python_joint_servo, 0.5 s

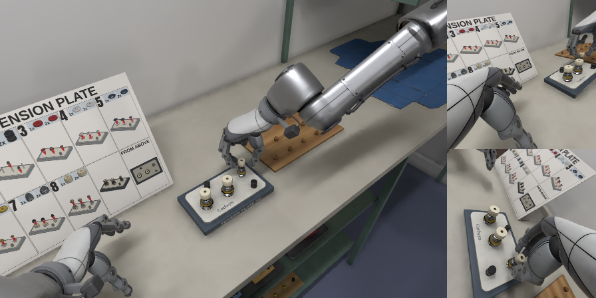R joints 91 78 -110 133 46 -33 59, 556 -207 76, -1 -2 -100, 78 63 -2, 27, tips 15 29 134, 26 72 135, 6 72 135, -11 43 71. L joints 63 75 -72 117 -106 26 -134, 532 126 78, -6 -45 -89, -91 40 -15, 104, tips 9 10 133, 25 -112 135, 6 -113 135, -11 -113 131. Torso joints 678. Base. Camera 189 160 601, 56 -47 -68, -67 -74 -4
right.servo_j([1.582, 1.365, -1.925, 2.317, 0.795, -0.577, 1.026])
right.gripper.move(0.027)
right.move_thumb(0.015, 0.029, 0.134)
right.move_index(0.026, 0.072, 0.135)
right.move_middle(0.006, 0.072, 0.135)
right.move_ring(-0.011, 0.043, 0.071)
left.servo_j([1.096, 1.308, -1.261, 2.045, -1.848, 0.452, -2.333])
left.gripper.move(0.104)
left.move_thumb(0.009, 0.010, 0.133)
left.move_index(0.025, -0.112, 0.135)
left.move_middle(0.006, -0.113, 0.135)
left.move_ring(-0.011, -0.113, 0.131)
torso.move(0.678)
base.move(0.000, 0.000, 0.000)

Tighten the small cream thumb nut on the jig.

right.servo_j([1.916, 1.268, -2.238, 2.209, 1.614, -0.233, 0.028])
right.move_index(0.026, 0.073, 0.135)
left.servo_j([1.096, 1.308, -1.260, 2.046, -1.850, 0.453, -2.331])
